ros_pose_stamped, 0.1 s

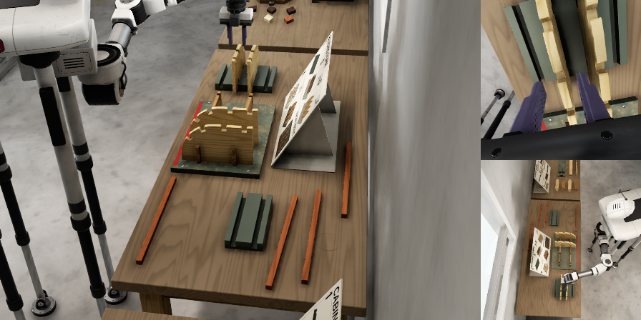R 703 356 170, 0 0 -100, 93 -36 0, 38. Base. Camera 371 -1663 1125, 13 80 -58, 98 -18 -3
pose: {position: {x: 0.7027, y: 0.3557, z: 0.1699}, orientation: {x: -0.825, y: -0.565, z: 0.002, w: 0.001}}
gripper: {position: 0.0378}
base: {forward: 0.0000, left: 0.0000, turn_left: 0.000}

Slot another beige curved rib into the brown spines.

pose: {position: {x: 0.7089, y: 0.3772, z: 0.1686}, orientation: {x: -0.820, y: -0.573, z: -0.001, w: 0.003}}
